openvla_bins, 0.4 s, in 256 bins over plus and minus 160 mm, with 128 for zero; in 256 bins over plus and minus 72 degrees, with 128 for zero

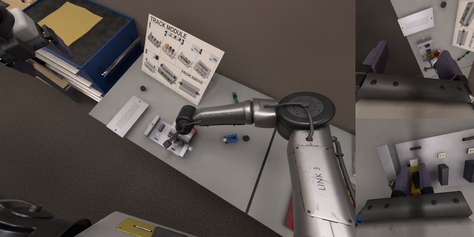R 5 105 661, -18 63 76, -86 -47 18, 19. L -344 -157 369, 4 22 97, 86 -51 8, 94. Base. Head 14 69. Camera 711, 0 -36 -93

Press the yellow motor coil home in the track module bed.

128 130 133 128 128 128 50 128 128 128 128 128 128 255 128 128 128 128 128
